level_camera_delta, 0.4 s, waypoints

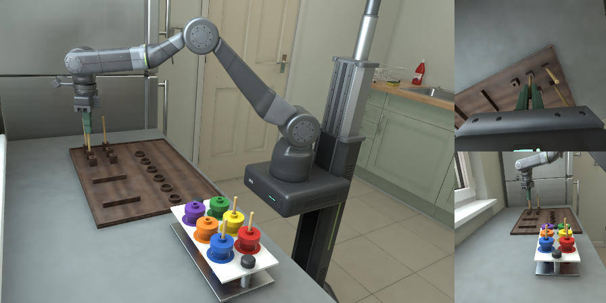R -423 405 1057, 0 100 0, -15 0 99, 6. Base. Camera 523, 4 39 92, 100 -9 0

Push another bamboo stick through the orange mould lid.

R508437493500500500494 B500500500
